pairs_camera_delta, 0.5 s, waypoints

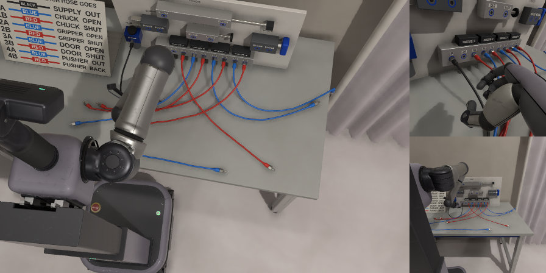R -211 -185 1533, -20 -37 91, 91 -41 3, 13, tips 14 21 90, 14 58 92, 5 36 62, -8 34 55. Base. Camera 2281, -2 -30 -95

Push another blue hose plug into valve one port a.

position x=-84 y=+57 z=-7 rotation rx=+1.8 ry=-10.2 rz=-17.7 grip=+1 thumb thumb_x=+0 thumb_y=-1 thumb_z=+0 index index_x=+0 index_y=+0 index_z=+0 middle middle_x=+0 middle_y=+0 middle_z=+0 ring ring_x=+0 ring_y=+0 ring_z=+0
